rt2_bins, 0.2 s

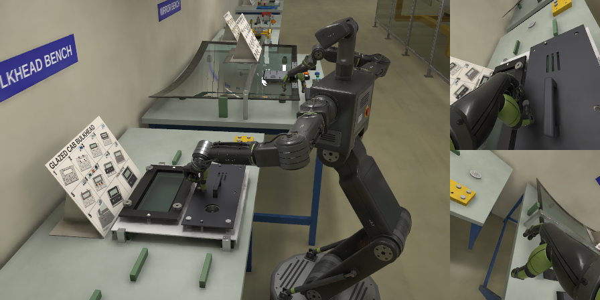R 378 -396 198, 0 0 -100, 98 18 0, 81, tips 15 -1 125, 24 94 126, 7 95 125, -10 40 66, -21 40 59. L 355 480 75, 3 -1 -100, -81 59 -3, 14, tips 17 -26 106, 18 -68 108, 6 -43 74, -10 -40 66, -21 -39 60. Base. Camera -417 1529 846, 48 -76 -43, -85 -53 -1

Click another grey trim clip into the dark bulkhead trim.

0 128 128 128 128 128 128 41 128 128 128 128 128 128 128 128 128 128 128 128 128 128 128 134 124 130 128 128 128 217 128 128 128 128 128 128 128 128 128 128 128 128 128 128 128 128 128 128
